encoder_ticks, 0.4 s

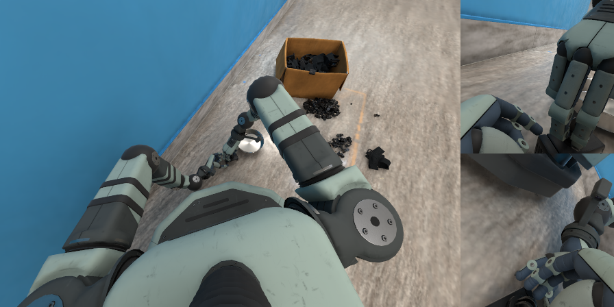R joints 97 -7 -21 77 -62 -25 -90, 428 -122 52, 0 0 -100, -47 88 0, 28, tips 13 19 105, 20 59 106, 5 60 105, -8 34 55. L joints 76 -9 5 82 -56 47 -2, 428 -89 23, -2 -87 -49, -100 2 0, 30, tips 12 -10 104, 13 -68 105, 5 -37 62, -9 -34 55. Torso joints 22. Head -17 63. Camera 113 -19 734, 43 -13 -89, -30 -96 0
3156,1969,1814,2924,1338,1763,1019,28,13,19,105,20,59,106,5,60,105,-8,34,55,2910,1941,2101,2978,1411,2577,2022,30,12,-10,104,13,-68,105,5,-37,62,-9,-34,55,22,1853,2765

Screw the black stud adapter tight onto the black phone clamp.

3156,1969,1813,2923,1338,1763,1018,28,13,19,105,20,59,106,5,59,105,-8,34,55,2910,1941,2101,2978,1411,2577,2022,19,13,-17,104,13,-60,105,5,-37,62,-9,-34,55,22,1852,2765
